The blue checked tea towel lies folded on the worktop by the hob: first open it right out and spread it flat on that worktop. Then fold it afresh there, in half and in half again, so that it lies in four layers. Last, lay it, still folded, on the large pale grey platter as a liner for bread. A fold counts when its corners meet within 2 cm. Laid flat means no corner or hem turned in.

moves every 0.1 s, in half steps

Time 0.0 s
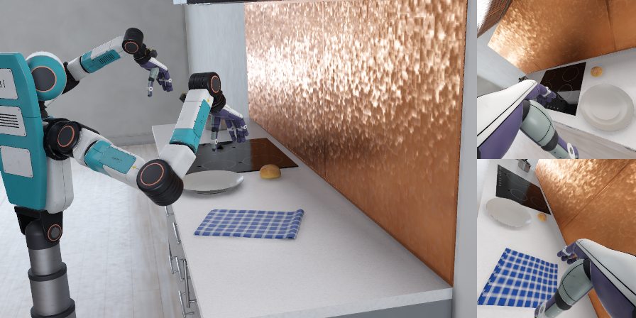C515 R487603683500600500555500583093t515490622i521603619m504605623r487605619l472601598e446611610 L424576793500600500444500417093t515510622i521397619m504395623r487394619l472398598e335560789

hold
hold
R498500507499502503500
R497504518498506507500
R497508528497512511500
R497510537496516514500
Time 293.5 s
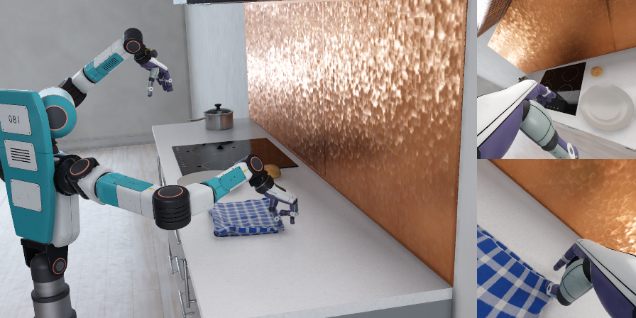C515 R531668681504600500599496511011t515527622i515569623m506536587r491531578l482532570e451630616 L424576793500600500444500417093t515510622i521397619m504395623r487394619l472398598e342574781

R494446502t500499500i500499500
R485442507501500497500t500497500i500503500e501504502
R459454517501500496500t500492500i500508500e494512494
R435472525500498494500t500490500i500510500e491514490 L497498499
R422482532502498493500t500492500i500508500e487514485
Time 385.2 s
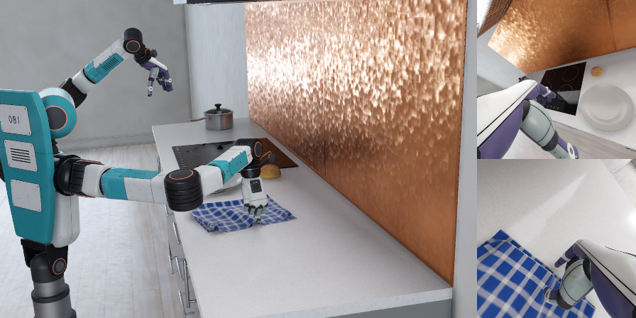C515 R507667694481587546533550420024t515518622i515577623m506536587r492531578l482532570e459622627 L424576793500600500444500417093t515510622i521397619m504395623r487394619l472398598e342574781

R494522519
R492512521
R490504522 L499500498
R493500523
R497498524
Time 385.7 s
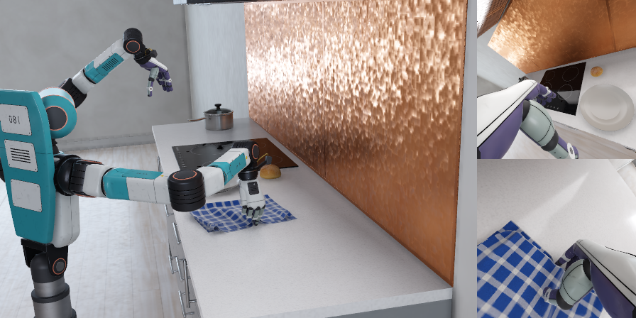C515 R505670700481587546534550420024t515518622i515577623m506536587r492531578l482532570e460623630 L424576793500600500444500417093t515510622i521397619m504395623r487394619l472398598e342574781

R506498519
R514498512
R522498510e509498516
R526498508
R526496510500498500500
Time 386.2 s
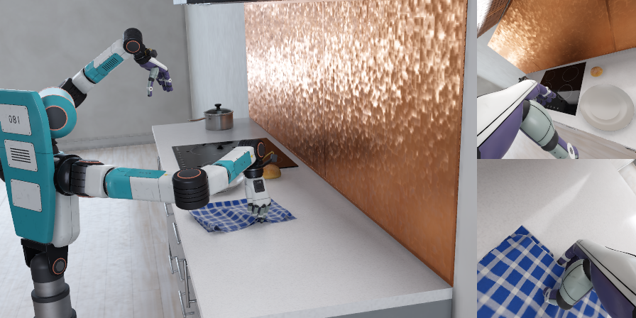C515 R511670704481587546534550420024t515518622i515577623m506536587r492531578l482532570e463624635 L424576793500600500444500417093t515510622i521397619m504395623r487394619l472398598e342574781

R526500510
R528498510502496499500
R528498510
R526498510500496500500
R528498510
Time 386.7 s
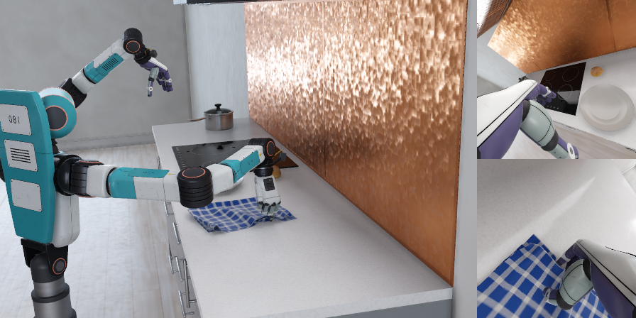C515 R518669707479586546536550422024t515518622i515577623m506536587r492531578l482532570e465625642 L424576793500600500444500417093t515510622i521397619m504395623r487394619l472398598e342574781

R521500508499498498500
R509500503499498498500
hold
hold
hold
hold
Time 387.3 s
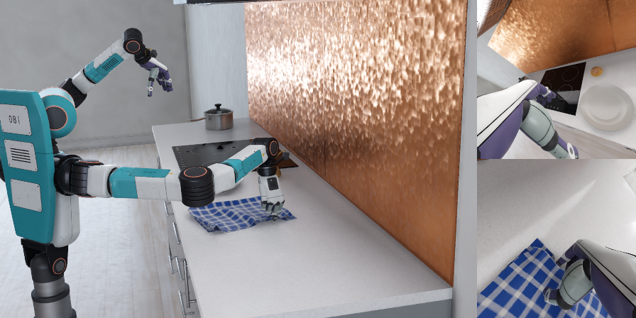C515 R521670707479587545538550422024t515518622i515577623m506536587r492531578l482532570e466625645 L424576793500600500444500417093t515510622i521397619m504395623r487394619l472398598e342574781

R510498505500496500500
R520498510497492499500
R525500513497490499500
R525500511497490499500
R525498511497490497500
